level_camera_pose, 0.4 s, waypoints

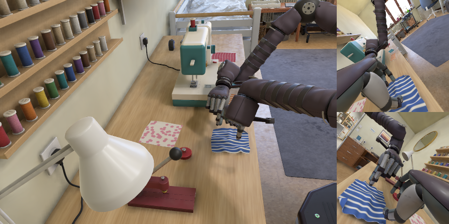R 147 616 849, -22 82 -53, -30 -57 -76, 24, tips 15 14 140, 15 70 141, 6 35 80, -9 32 70, -22 32 63. L 205 616 786, 2 97 25, -15 25 -96, 24, tips 15 -14 139, 15 -70 141, 7 -35 80, -9 -32 70, -22 -32 63. Camera 674, -5 55 84, 100 8 0
R537654462478582447470443424024t500500500i500500500m500500500r500500500l500500500 L551654447502597525485525404024t500500500i500500500m500500500r500500500l500500500

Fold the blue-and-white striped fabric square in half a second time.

R534656456496599488475487404024m500500499 L560656449499600500479500402024t500501500
